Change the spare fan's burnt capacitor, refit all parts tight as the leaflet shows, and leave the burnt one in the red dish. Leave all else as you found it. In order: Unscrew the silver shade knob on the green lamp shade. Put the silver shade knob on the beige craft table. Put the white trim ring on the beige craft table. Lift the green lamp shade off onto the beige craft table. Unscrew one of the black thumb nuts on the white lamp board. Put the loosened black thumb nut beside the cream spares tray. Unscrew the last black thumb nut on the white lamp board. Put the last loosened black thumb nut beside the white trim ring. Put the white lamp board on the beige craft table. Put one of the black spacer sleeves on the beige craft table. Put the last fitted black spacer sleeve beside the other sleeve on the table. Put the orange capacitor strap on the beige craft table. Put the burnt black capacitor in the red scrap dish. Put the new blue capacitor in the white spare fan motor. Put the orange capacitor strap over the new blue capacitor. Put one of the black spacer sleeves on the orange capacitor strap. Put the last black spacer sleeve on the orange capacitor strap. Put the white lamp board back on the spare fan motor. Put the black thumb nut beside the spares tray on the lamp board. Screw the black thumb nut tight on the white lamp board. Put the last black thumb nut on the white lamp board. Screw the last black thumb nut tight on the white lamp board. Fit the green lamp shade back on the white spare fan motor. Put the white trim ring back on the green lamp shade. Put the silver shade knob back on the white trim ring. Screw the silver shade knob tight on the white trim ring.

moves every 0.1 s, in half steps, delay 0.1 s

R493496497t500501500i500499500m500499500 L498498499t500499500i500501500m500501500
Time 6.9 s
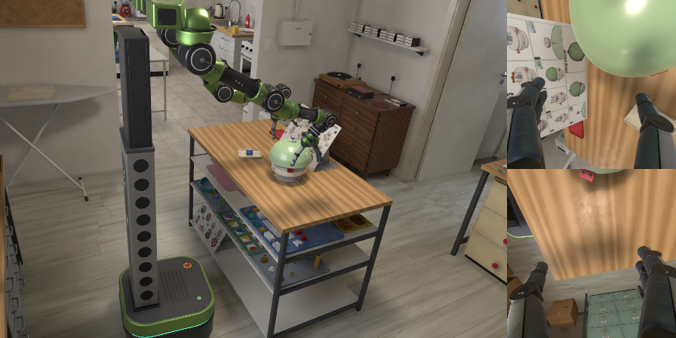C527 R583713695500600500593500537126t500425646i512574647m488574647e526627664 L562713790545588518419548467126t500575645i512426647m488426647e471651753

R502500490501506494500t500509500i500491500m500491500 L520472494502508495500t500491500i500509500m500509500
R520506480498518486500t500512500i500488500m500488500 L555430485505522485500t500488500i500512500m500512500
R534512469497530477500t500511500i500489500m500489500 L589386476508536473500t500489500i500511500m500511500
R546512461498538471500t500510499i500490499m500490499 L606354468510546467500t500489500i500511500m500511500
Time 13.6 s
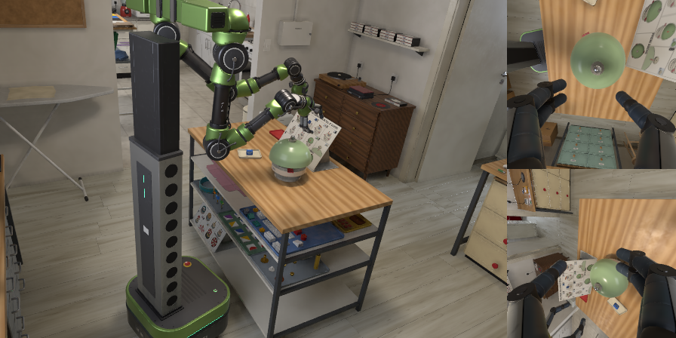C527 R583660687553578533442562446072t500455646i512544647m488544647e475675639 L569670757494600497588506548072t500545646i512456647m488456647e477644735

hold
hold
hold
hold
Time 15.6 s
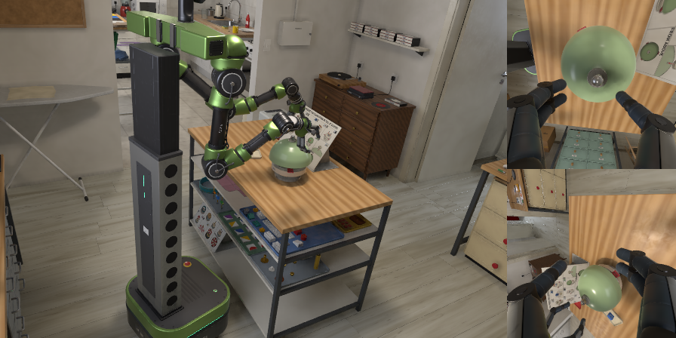C527 R584685686553578533442562446072t500455646i512544647m488544647e474698639 L569695757494600497588506548072t500545646i512456647m488456647e477667735

hold
L497500500
R496500499
hold
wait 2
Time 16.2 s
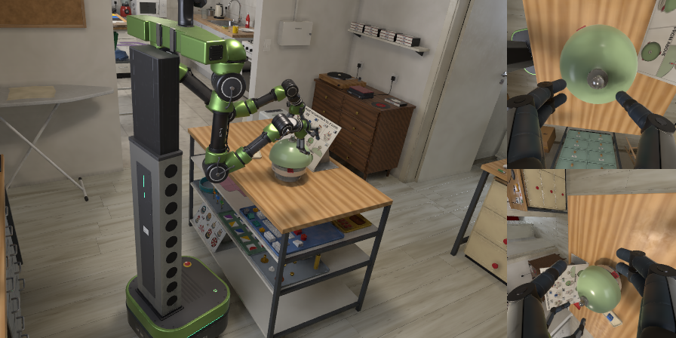C527 R584687686553578533442562446072t500455646i512544647m488544647e475702639 L569697757494600497588506548072t500545646i512456647m488456647e477671735

L504510507500506500500t500493500i500507500m500507500
L508522514500512500500t500488500i500512500m500512500
L508534514499512501500t500488500i500512500m500512500
L506542511500510500500t500493500i500507500m500507500
L501540504t500490498i500507499m500507499
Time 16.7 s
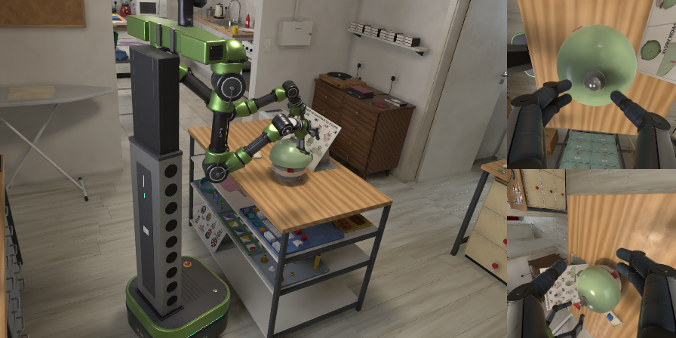C527 R584687686553578533442562446072t500455646i512544647m488544647e475702639 L571699758494600497590507544052t500535646i512465647m488465647e478670736

L497536503t500497500i500503500m500503500
L497526500t500491498i500507499m500507499
L497520500t500481494i500516496m500516496
L497512500t500496500i500503500m500503500
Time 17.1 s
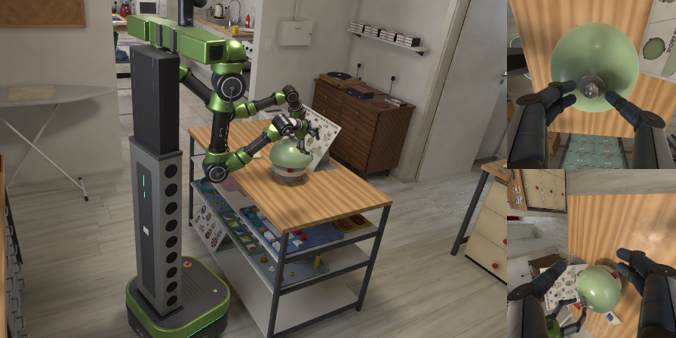C527 R584687686553578533442562446072t500455646i512544647m488544647e475702639 L571705759494600497591507542039t500528645i512471646m488471646e477672736

L497508500t500507502i500497501m500497501
Lt500513504
Lt500508502
Lt500503500
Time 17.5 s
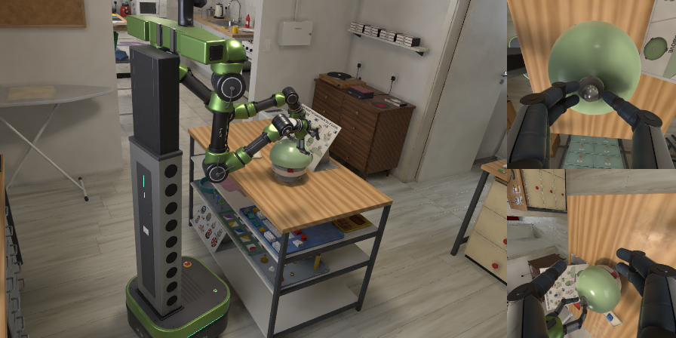C527 R584687686553578533442562446072t500455646i512544647m488544647e475702639 L571707759494600498591507542035t500526645i512474646m488474646e476672736

hold
Li500499500m500499500
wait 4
L499498501
hold
hold
hold
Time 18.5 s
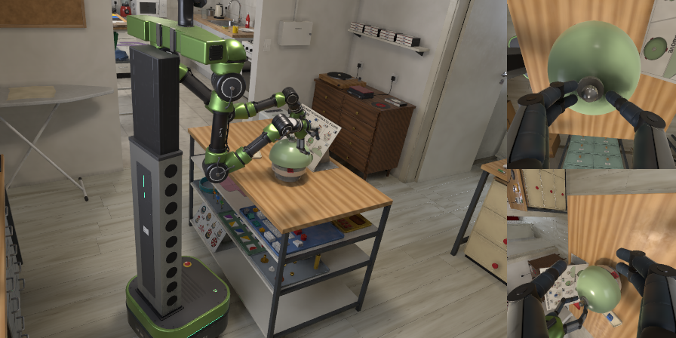C527 R584687686553578533442562446072t500455646i512544647m488544647e475702639 L572708759494600498591507542040t500529645i512472646m488472646e476672736

hold
Lt500492500i500508500m500508500
L496498499499498501500t500489500i500511500m500511500
Lt500489500i500511500m500511500
L496498499499496501500t500497500i500502500m500502500
L497498500500496500500t500487495i500510497m500510497
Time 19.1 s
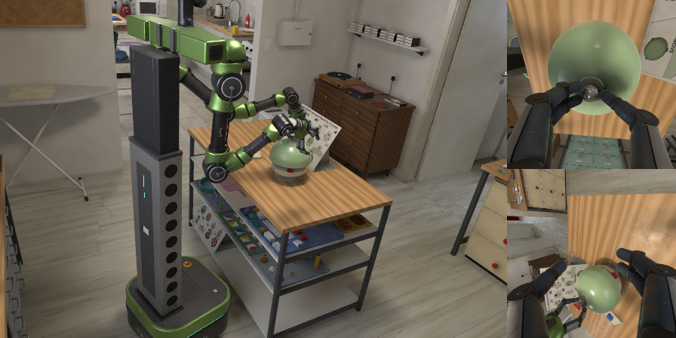C527 R584687686553578533442562446072t500455646i512544647m488544647e475702639 L572707759493600497590507542021t500520645i512481646m488481646e477671736

L497498500500490500500t500476488i500519492m500519492
L496498501500458500500t500468482i500526488m500527488
L494496500500420500500t500471483
L494496500501390499500t500472484
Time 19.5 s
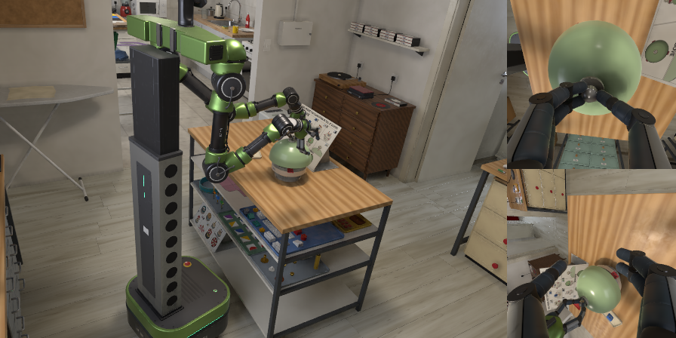C527 R584687687553578533442562446072t500455646i512544647m488544647e475702639 L572708759493600496587508548012t500514643i512486645m488485646e477671736

L494496500501376499500
L494496500501370499500i500522490m500524489
L496496499503368500500t500473485
L496496499503368500500
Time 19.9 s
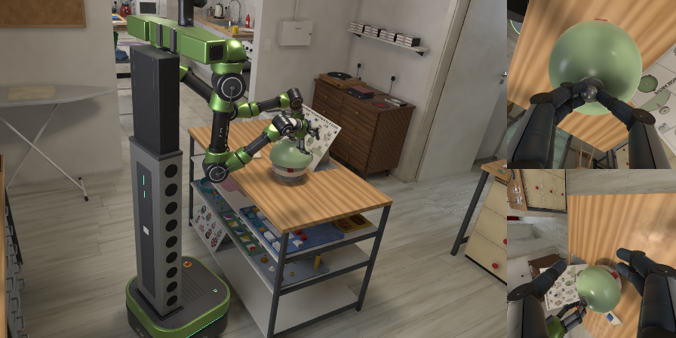C527 R584687687553578533442562446072t500455646i512544647m488544647e475702639 L571708759497600492543508590012t500514643i512486645m488485646e481667734

L496496499501368501500
L496496499501368501500
L496496499501376501500t500474486i500521490m500522490
L497496500501408501500
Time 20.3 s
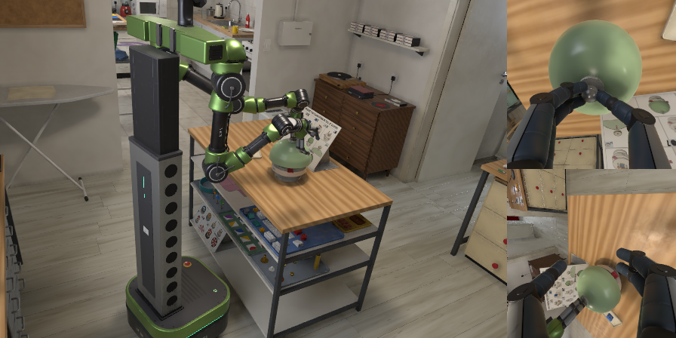C527 R583687687553578533442562446072t500455646i512544647m488544647e475702639 L571708759502600492473508596011t500515643i512486645m488486645e489656734

L497496500501446501500
hold
hold
L500496500
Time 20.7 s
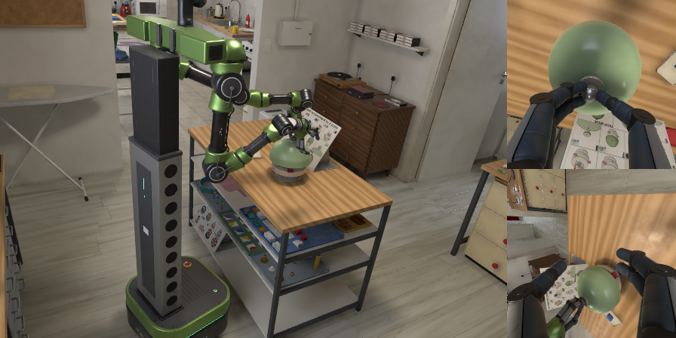C527 R583687686553578533442562446072t500455646i512544647m488544647e475702639 L570708759504600494438507578011t500515643i512486645m488486645e493647735

hold
hold
hold
L500496500501502499500t500480491i500516493m500517493
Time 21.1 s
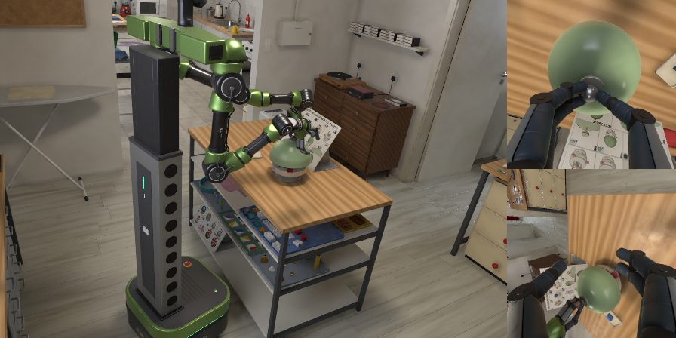C527 R583687686553578533442562446072t500455646i512544647m488544647e475702639 L570708759504600494437507578011t500515643i512486645m488486645e494646735

L500496500501512499500t500493497i500506498m500506498
L501496499499552499500t500501500i500499500m500499500
L503498500499596499500t500502500i500498500m500498500
L501498501499632499500t500502500i500497500m500496500
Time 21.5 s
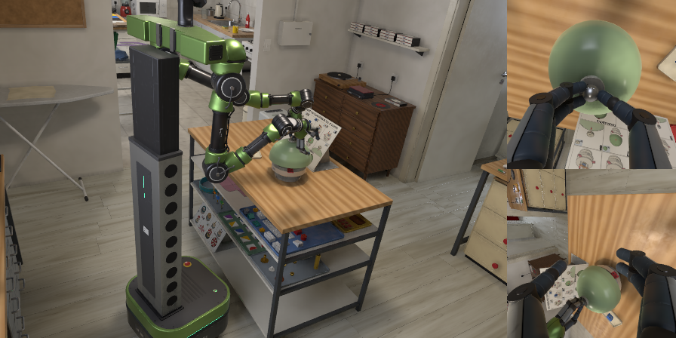C527 R584687686553578533442562446072t500455646i512544647m488544647e475702639 L571707759503600494448507585015t500517644i512485646m488485646e493648735

L499498501501648499500m500497500
L497498500501654499500t500500499
L496498501501656499500
L496498501503656497500t500499499
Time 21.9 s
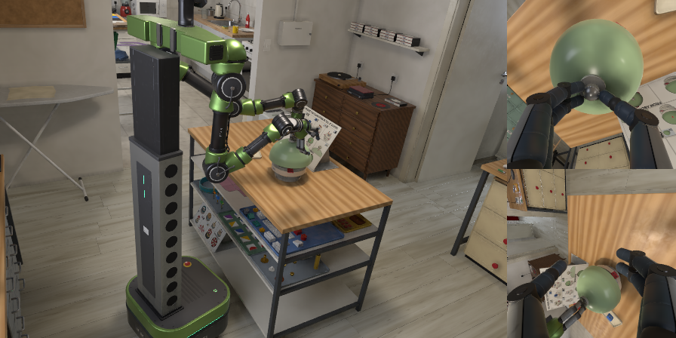C527 R584687686553578533442562446072t500455646i512544647m488544647e475702639 L572708759497600491524509597020t500519644i512482646m488482646e485662734

L497498503503650497500
L499498501501616496500
L500496503501578496500
L499498501500542497500
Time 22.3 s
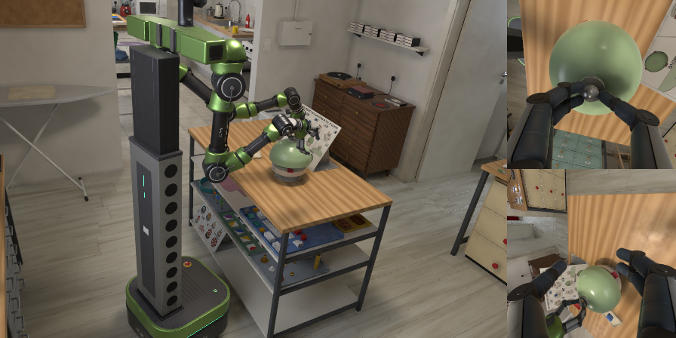C527 R584687687553578533442562446072t500455646i512544647m488544647e475702639 L571708759493600496584508554019t500519643i512482646m488482646e478670735

Li500499500m500499500
L497498500500508500500
L497498500500504500500t500500501
Li500499500m500499500
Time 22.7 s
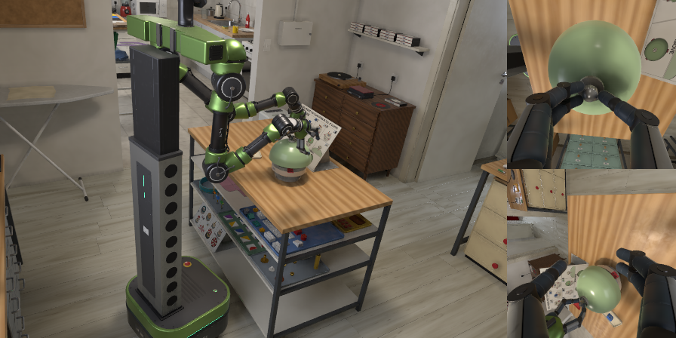C527 R584687686553578533442562446072t500455646i512544647m488544647e475702639 L572707759493600497590507543020t500518643i512481646m488481646e477671736

Lt500502502i500498501m500498501
Lt500503502
Lt500503501i500498500
L494498500t500498500i500504500m500503500
L494498500499498499500t500496500m500505500
L494498500500496497500
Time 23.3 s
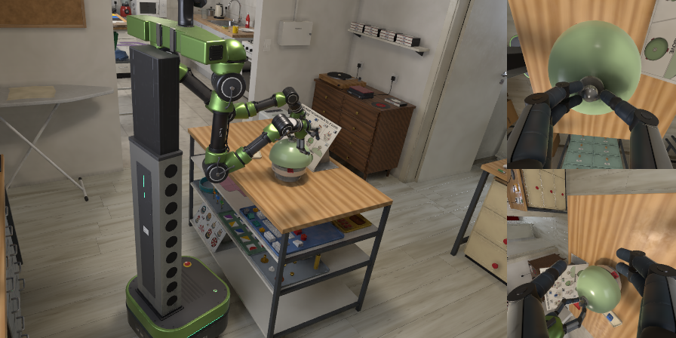C527 R584687686553578533442562446072t500455646i512544647m488544647e475702639 L572707759493600497590507542024t500521645i512480646m488480647e477671736

Lt500496500i500504500m500505500
L496498499501496499500t500496499i500504499m500504499
L497498500500496500500t500485493i500512495m500512495
L497498500500488500500t500477488i500518492m500519491
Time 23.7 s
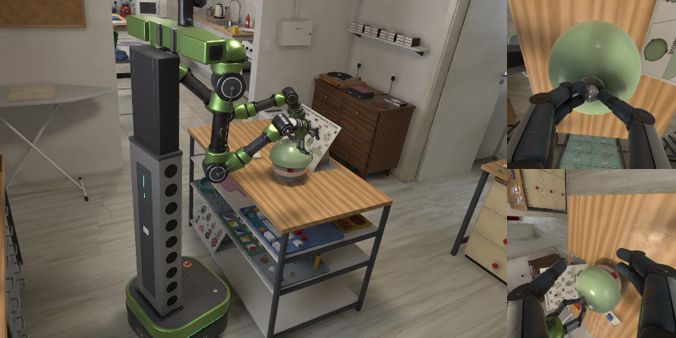C527 R584687686553578533442562446072t500455646i512544647m488544647e475702639 L571707759494600497590506544016t500517645i512484647m488483647e476672736

L497498500499448501500t500479490i500515494m500517493
L494498500500402500500t500484493i500512496m500514495
L494496500500364500500t500483493i500513495m500515494
L494496500500346500500t500482492i500514495m500516494
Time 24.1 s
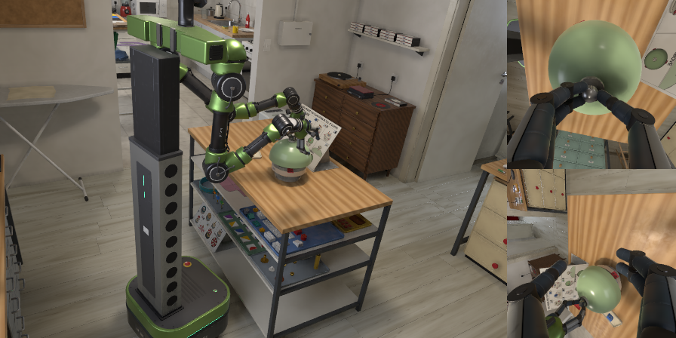C527 R584687687553578533442562446072t500455646i512544647m488544647e475702639 L571708759494600495578508562012t500515644i512486646m488485646e478671735

L494496500501340499500t500479490i500516494m500517493
L494496500503338500500t500477489i500517493m500519492
L496496499501336501500t500477488i500517492
L496496499503344503500t500477489
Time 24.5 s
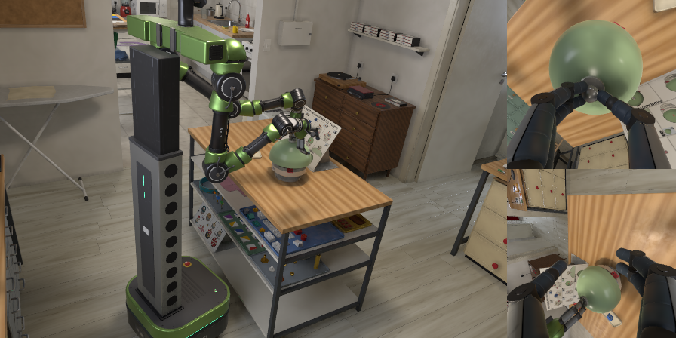C527 R584687687553578533442562446072t500455646i512544647m488544647e475702639 L571708759500600491505509599012t500515644i512487646m488485646e485662734

L496496499503384503500t500478489i500516493m500518492
hold
hold
L497496500500490500500
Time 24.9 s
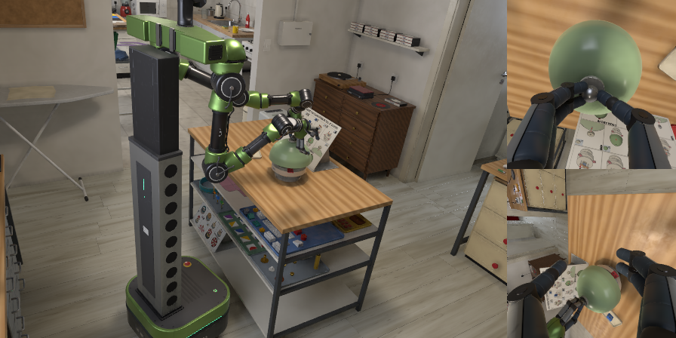C527 R583687687553578533442562446072t500455646i512544647m488544647e475702639 L571708759505600494441507580012t500515644i512487646m488486646e493648735

hold
hold
hold
L499498499500502500500t500483493i500512495m500513495
L499498499500510500500t500494498i500504499m500505499
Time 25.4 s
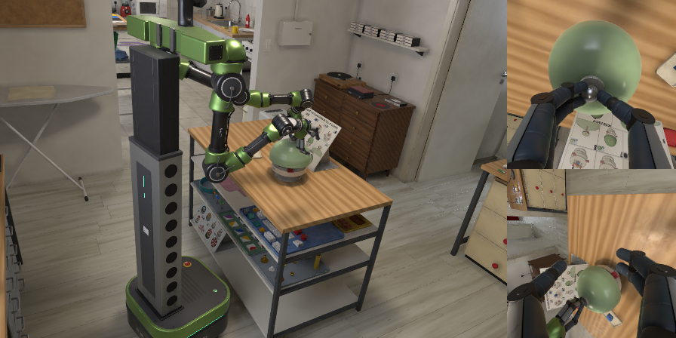C527 R584687686553578533442562446072t500455646i512544647m488544647e475702639 L571707759505600495437507578012t500515644i512487646m488486646e493647735

L500498500500544500500t500501500i500499500m500499500
L500498500499582499500t500502500i500498500m500498500
L500498500499610499500t500502500i500497500m500497500
L499498501500624500500t500502500i500497500m500496500
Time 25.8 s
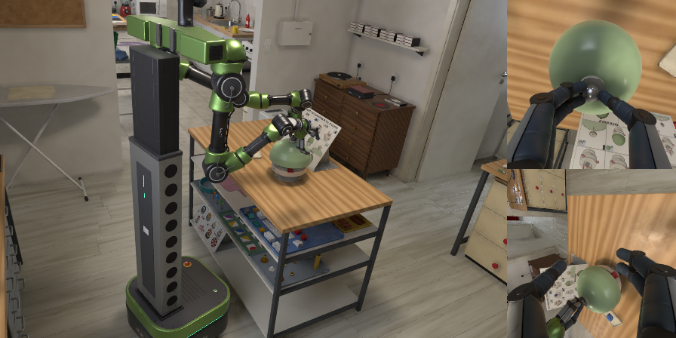C527 R584687686553578533442562446072t500455646i512544647m488544647e475702639 L571707759503600494452507587017t500518645i512485646m488484646e491651734

L497498500501630499500m500497500
L496498501501632499500t500501499
L496498501503632497500t500500499
L497498503503630497500
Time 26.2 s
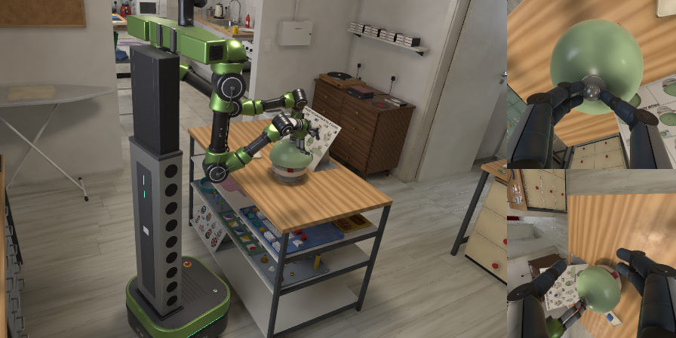C527 R584687686553578533442562446072t500455646i512544647m488544647e475702639 L571707759498600492519508598022t500521645i512482646m488481646e484664733

L499498501503630497500i500498500m500499500
L499498501501624499500t500501501i500497500m500498500
L499496501501592499500
Lt500502501
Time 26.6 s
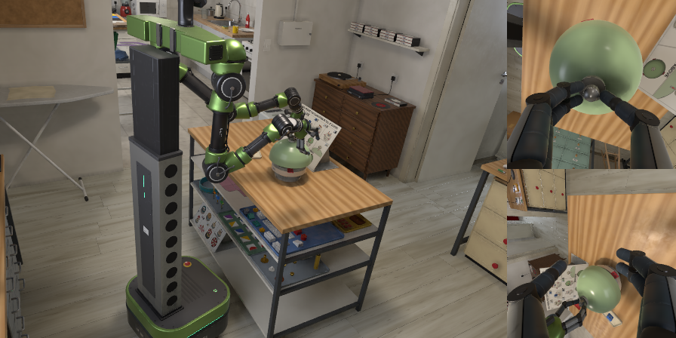C527 R584687686553578533442562446072t500455646i512544647m488544647e475702639 L571707758494600495578508562023t500520644i512481646m488480646e478671735

L499496501500522497500
Lm500499500
L497498500
hold
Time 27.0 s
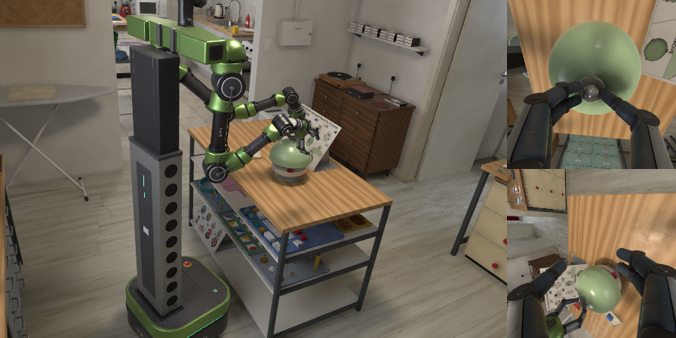C527 R584687686553578533442562446072t500455646i512544647m488544647e475702639 L571707759494600497590507543026t500522645i512479646m488479646e476672736

Lt500497500i500503500m500504500
Lt500496500i500504500
L496500501500498500500m500504500
L496500501500496500500t500496500i500504500m500504500
Lt500496500i500504500m500504500
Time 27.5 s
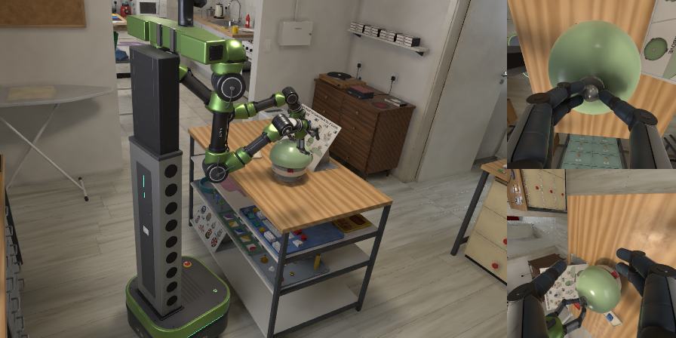C527 R584687686553578533442562446072t500455646i512544647m488544647e475702639 L571707759494600497590507543020t500519645i512482646m488482646e476672736

L496498499500496500500t500501500i500499500m500500501
L496498499500488500500t500489495i500508497m500509496
L496500499500448500500t500477489i500517493m500518492
L494498500500402500500t500472484i500521490m500522489
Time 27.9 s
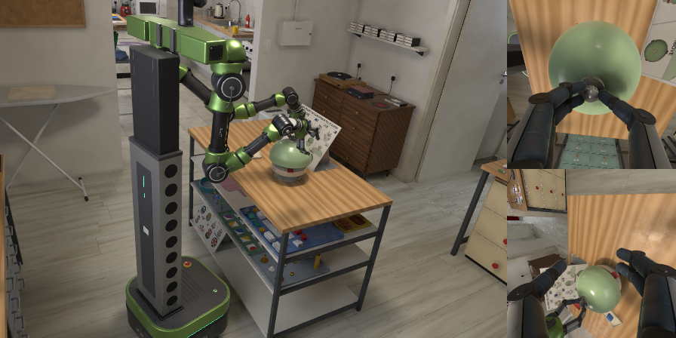C527 R584687686553578533442562446072t500455646i512544647m488544647e475702639 L571707759494600497589507546016t500517645i512484646m488484647e476672736

L494496500500364500500t500478490i500515494m500517493
L494496500500346500500m500518493
L496496499501338499500t500476488i500517493m500520491
L496496499503336500500t500473485i500520491m500523489
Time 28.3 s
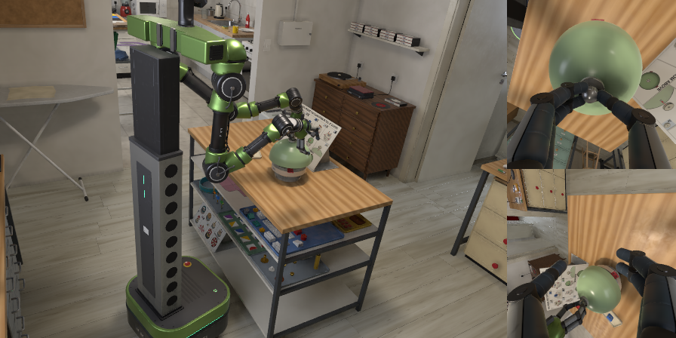C527 R584687687553578533442562446072t500455646i512544647m488544647e475702639 L571708759496600492547508588012t500515644i512487645m488485646e480668734

L496496499503336500500i500519491
L496496499501344501500t500474486m500522490
L497496500503386503500
L497496500503432503500
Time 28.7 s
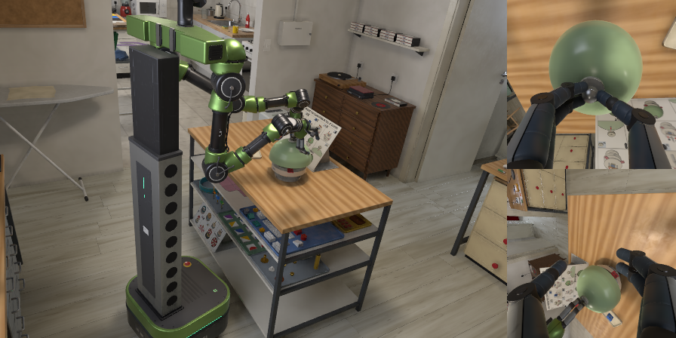C527 R583687687553578533442562446072t500455646i512544647m488544647e475702639 L570708759504600492463509592012t500515643i512487645m488485646e489655734

hold
L499496501
hold
hold
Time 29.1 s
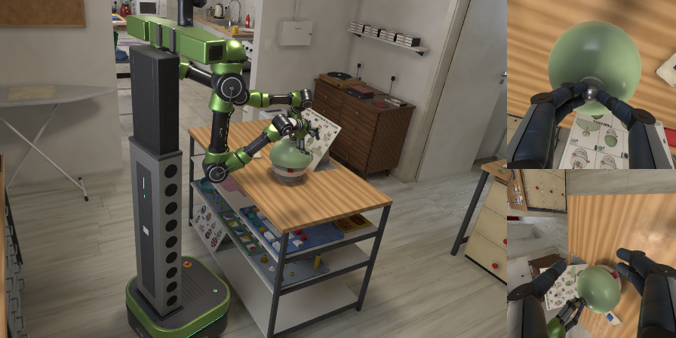C527 R584687686553578533442562446072t500455646i512544647m488544647e475702639 L570708759504600495438507578012t500515643i512487645m488485646e493647735

L500496500500502500500t500480491i500514494m500517493
L500496500499510499500t500493497i500505498m500506498
L501496501499544499500t500501500i500499500m500499500
L501498501500582497500t500502500i500498500m500498500
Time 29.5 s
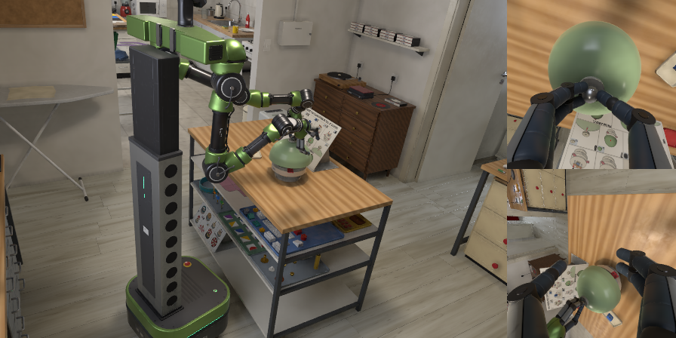C527 R584687686553578533442562446072t500455646i512544647m488544647e475702639 L570707759504600494438507578013t500516644i512487645m488485646e493647735

L501498501501610499500t500502500i500497500m500496500
L499498501501624499500m500497500
L499496501503630500500
L497498500501632499500t500500499
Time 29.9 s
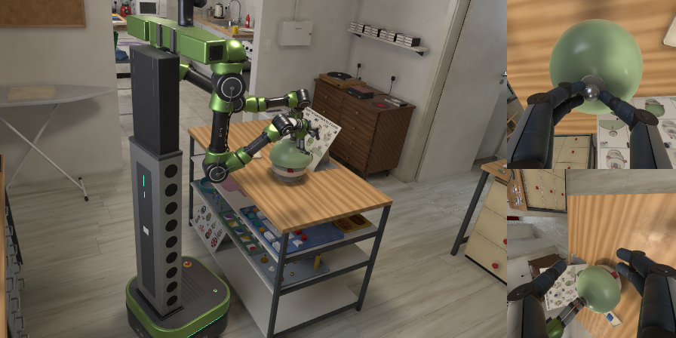C527 R584687687553578533442562446072t500455646i512544647m488544647e475702639 L571707759501600492483508598020t500519644i512483645m488482646e488658734

L496498501501632499500
L496498501501630499500
L499498501503630497500
L500498500501624496500
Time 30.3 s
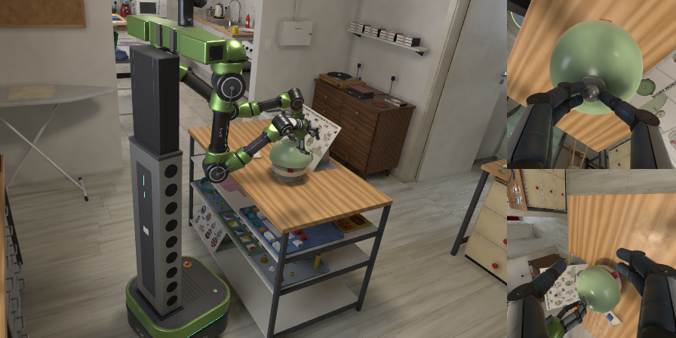C527 R584687686553578533442562446072t500455646i512544647m488544647e475702639 L571707759495600493552508585020t500520643i512483645m488481646e480668734

L499496501501592496500
hold
Lt500500501i500498500m500499500
L497498500
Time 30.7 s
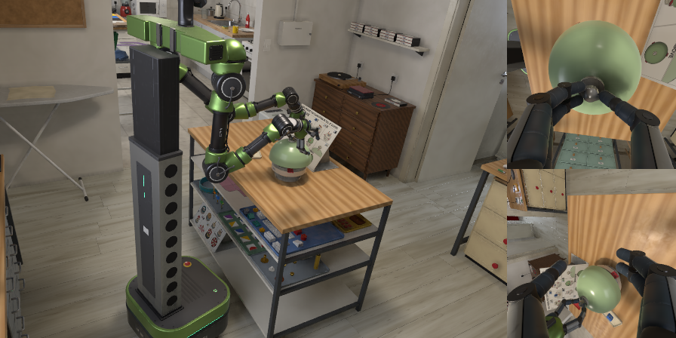C527 R584687687553578533442562446072t500455646i512544647m488544647e475702639 L571707759494600497589507545020t500519643i512483645m488481646e476672736

L497500500500502500500
Lt500502501i500498501m500498501
Li500498501
Lt500499501i500502501m500503500
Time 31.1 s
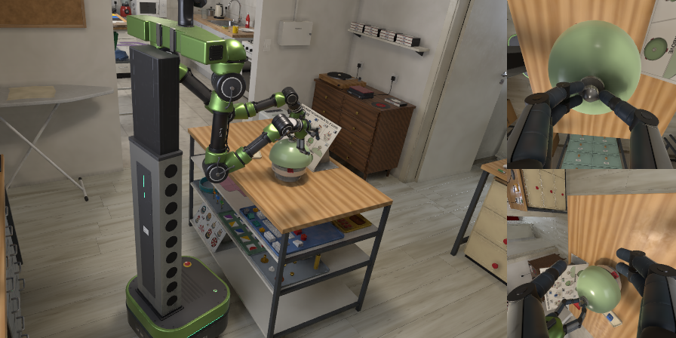C527 R584687686553578533442562446072t500455646i512544647m488544647e475702639 L571707759494600497590507543023t500520644i512481646m488480646e476672736

L497498500500498500500t500497501i500504501m500505500
hold
L497498500500496500500t500496500i500505500m500505500
Lt500497499i500503499m500502499
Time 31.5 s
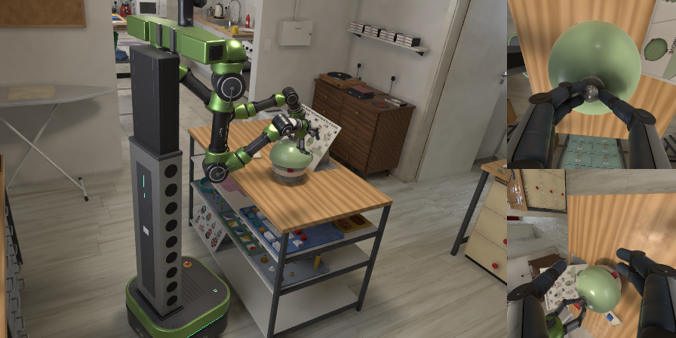C527 R584687686553578533442562446072t500455646i512544647m488544647e475702639 L571707759494600497590507543018t500518646i512483647m488483647e476672736

L496498501500496500500t500490496i500508497m500508497
L496498501500488500500t500484493i500512495m500512495
L496498501500448500500
L496496501500402500500t500484493i500512495m500513495
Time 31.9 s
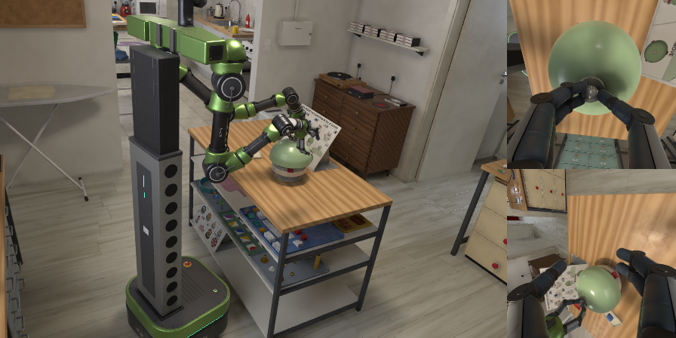C527 R584687686553578533442562446072t500455646i512544647m488544647e475702639 L571708759494600497588507547013t500516644i512486646m488484646e476672736

L494496500500364500500t500484493i500513495m500514495
L494496500500346500500t500482492i500514494m500515494
L494496500501338499500t500479490i500516493m500516493
L494496500503338500500t500478489i500517493m500517493
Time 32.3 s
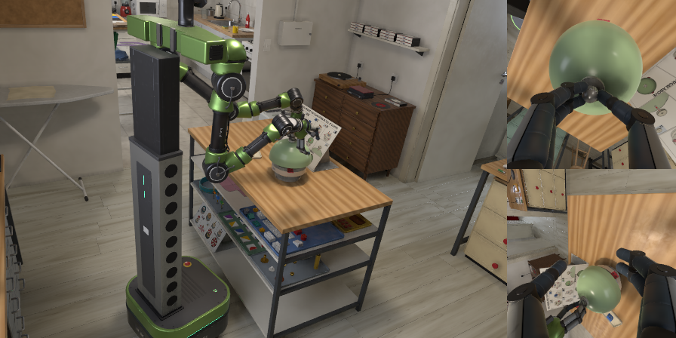C527 R584687687553578533442562446072t500455646i512544647m488544647e475702639 L571708759497600492537509592013t500516644i512486646m488485646e481668734

L496496499503336500500
L496496499501344501500
L496494499503386503500
L496496501503434503500
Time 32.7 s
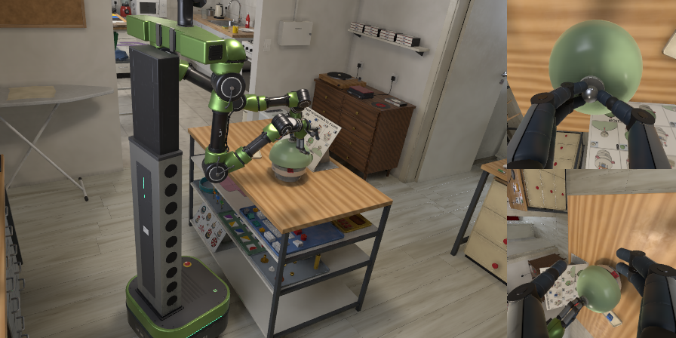C527 R583687687553578533442562446072t500455646i512544647m488544647e475702639 L571708759504600493454509588012t500515644i512486646m488486646e490654734

hold
L497496500500490500500
hold
hold
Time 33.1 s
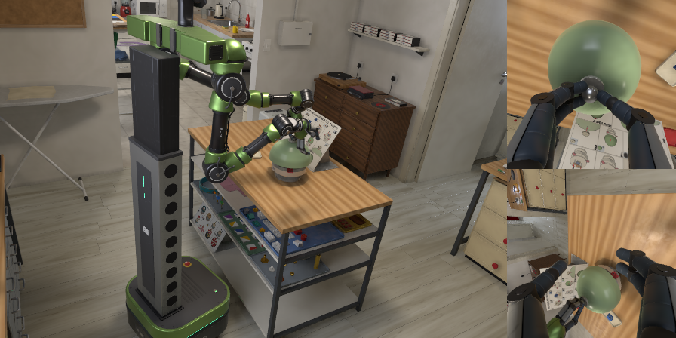C527 R584687686553578533442562446072t500455646i512544647m488544647e475702639 L571708759504600495438507578012t500515644i512486646m488486646e493647735

hold
L499496501500502500500t500484493i500513495m500513495
L499496501500510500500t500494498i500505499m500505499
L500496500499544499500t500501500i500499500m500499500
L500496500499582499500t500502500i500498500m500498500
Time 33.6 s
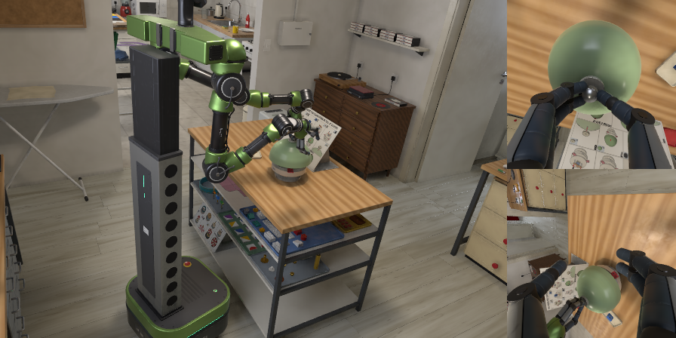C527 R584687686553578533442562446072t500455646i512544647m488544647e475702639 L571707759504600495438507578013t500516644i512486646m488485646e493647735

L500498500499610499500t500503500i500497500m500497500
L499498501501624499500i500497500m500496500
L497498500503630500500
L496498501503632500500
